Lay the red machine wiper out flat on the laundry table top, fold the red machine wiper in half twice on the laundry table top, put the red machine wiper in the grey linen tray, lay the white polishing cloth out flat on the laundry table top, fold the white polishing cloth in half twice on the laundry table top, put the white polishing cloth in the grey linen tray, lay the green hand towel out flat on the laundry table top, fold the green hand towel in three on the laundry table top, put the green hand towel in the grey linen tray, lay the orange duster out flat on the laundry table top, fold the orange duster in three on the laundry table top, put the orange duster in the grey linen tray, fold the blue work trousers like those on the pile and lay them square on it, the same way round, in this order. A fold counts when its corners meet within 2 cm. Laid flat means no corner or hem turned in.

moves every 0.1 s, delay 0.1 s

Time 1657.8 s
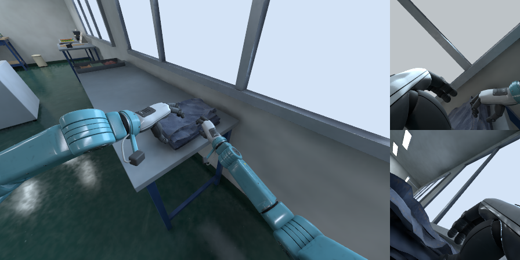C540 R506601376462550578478414545030t515524625i521569625m504569626e569603268 L482565332531585544452553431083t515503624i521404626m504404625e389563277 E500540

R534492497494497497500t500494500i500506500m500507500
R533492497493496497500t500498500i500501500m500501500
R531491505494496497500t500493500i500506500m500506500
R529491514495496497500t500499500i500501500m500501500
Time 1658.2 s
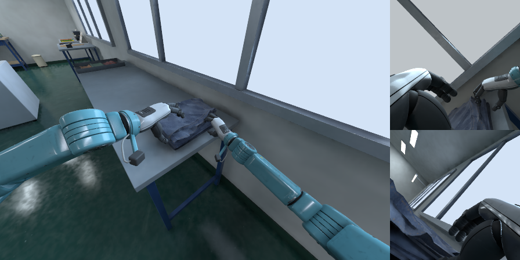C540 R519597375461559571472419551040t515520625i521574625m504574626e591592273 L482565332531585544452553431083t515503624i521404626m504404625e389563277 E500540

R528491517496495497500t500494500i500506500m500506500
R528490517496495497500t500499500i500501500m500501500
R528490517495496498500t500494500i500506500m500506500
R527490518495496498500t500498500i500501500m500501500
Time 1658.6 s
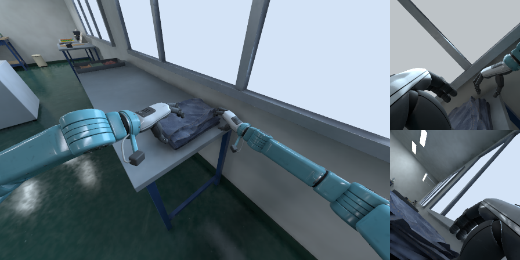C540 R531593382459564565465423554048t515515625i521578625m504579626e600575280 L482565332530585544452553431083t515503624i521404626m504404625e389563277 E500540

R527490518496496497500t500493500i500506500m500506500
R525491516496496497500t500490500i500510500m500510500
R516494510t500486500i500515500m500514500
R506497504
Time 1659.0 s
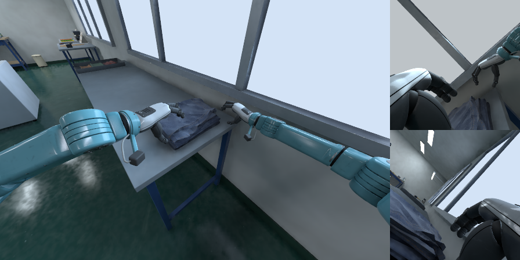C540 R540590388458569559460427556062t515508625i521585626m504585626e603563284 L482565332530585544452553431083t515503624i521404626m504404625e389563277 E500540

hold
hold
hold
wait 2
R499501499
